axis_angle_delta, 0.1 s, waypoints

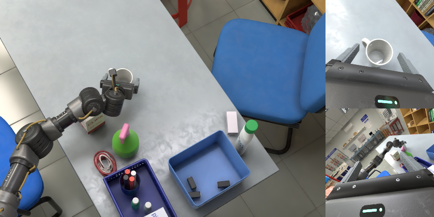R 374 30 450, 27 96 -7, 86 -28 -43, 110. L 720 624 103, 50 59 -64, 77 -64 1, 110. Camera 315 -177 1963, 24 31 -92, 85 -52 5

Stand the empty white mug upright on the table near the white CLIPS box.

right position: 0.0 0.0 0.0
left position: -1.2 -1.6 8.4; rotation: 0.84 0.53 -0.02 0.8
